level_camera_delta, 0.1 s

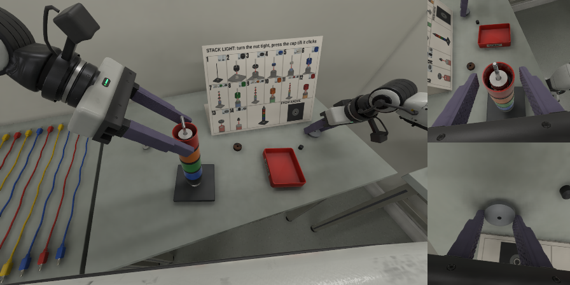R 386 462 424, -8 90 43, -98 -1 -17, 48. L -58 250 215, 70 71 10, 14 0 -99, 68. Base. Head -5 52. Camera 482, 0 79 61, 100 0 0

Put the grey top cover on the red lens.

R500486498500499500496 L488499498 B500500500 E501500
